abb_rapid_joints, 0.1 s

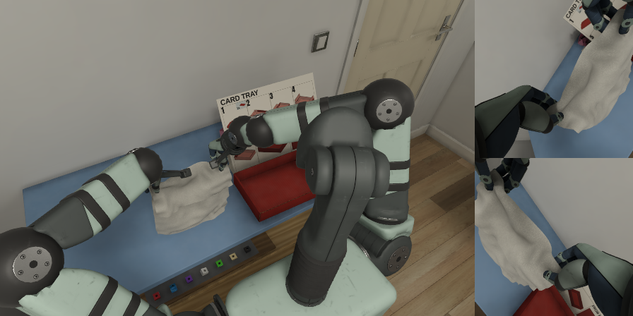R joints 160 9 49 113 42 -20 4, 458 -31 283, -5 -1 -100, 99 13 -5, 0, tips 14 36 103, 18 48 105, 4 48 105, -11 42 103. L joints 157 32 50 119 55 -15 -15, 462 149 285, -5 1 -100, -99 14 5, 0, tips 14 -37 102, 18 -48 104, 3 -47 104, -10 -45 102. Torso joints 765. Base. Camera -85 207 911, 62 -33 -71, -47 -88 0
T_ROB_R: MoveAbsJ [159.7,8.8,49.3,112.7,41.7,-20.1,4.4], vmax, fine, tool0;
T_ROB_R: g_MoveTo 0.0;
T_ROB_R: Set_thumb [13.6,35.6,102.6];
T_ROB_R: Set_index [17.5,47.9,105.4];
T_ROB_R: Set_middle [3.6,47.5,105.3];
T_ROB_R: Set_ring [-10.6,42.1,102.6];
T_ROB_L: MoveAbsJ [157.5,32.5,49.9,119.1,54.6,-15.3,-14.8], vmax, fine, tool0;
T_ROB_L: g_MoveTo 0.0;
T_ROB_L: Set_thumb [13.6,-37.0,101.6];
T_ROB_L: Set_index [17.9,-48.4,104.2];
T_ROB_L: Set_middle [3.3,-47.3,103.7];
T_ROB_L: Set_ring [-10.3,-44.8,102.3];
Set_torso [764.6];
Set_base [0.0,0.0,0.0];

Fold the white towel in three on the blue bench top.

T_ROB_R: MoveAbsJ [159.6,11.0,53.3,114.0,45.7,-26.2,4.9], vmax, fine, tool0;
T_ROB_R: Set_thumb [15.3,49.7,96.6];
T_ROB_R: Set_index [16.8,35.7,100.4];
T_ROB_R: Set_middle [3.9,42.0,102.7];
T_ROB_R: Set_ring [-10.5,42.8,102.5];
T_ROB_L: MoveAbsJ [158.8,32.8,51.6,120.6,57.6,-22.2,-13.4], vmax, fine, tool0;
T_ROB_L: g_MoveTo 0.1;
T_ROB_L: Set_thumb [14.2,-47.5,96.9];
T_ROB_L: Set_index [17.1,-40.1,100.9];
T_ROB_L: Set_middle [3.5,-45.0,102.7];
